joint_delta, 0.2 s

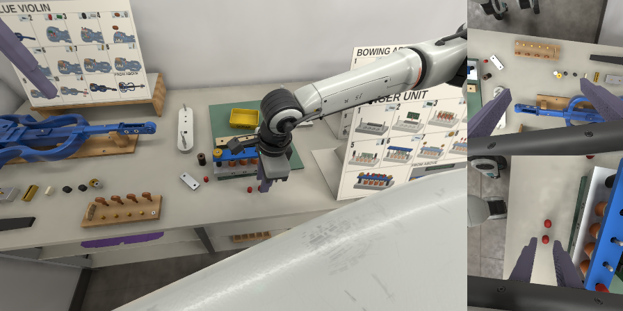R joints 98 51 -114 129 -97 73 1, 339 -199 44, 0 -1 -100, 97 -24 0, 30. L joints 112 36 -80 80 -75 115 -131, 483 219 346, 0 0 -100, 0 100 0, 128. Torso joints 397. Base. Head -22 53. Camera 139 -28 507, 56 -22 -80, -37 -93 0

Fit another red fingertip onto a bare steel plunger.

R493500497498491494501500 L500500500500500500500500 B500500500
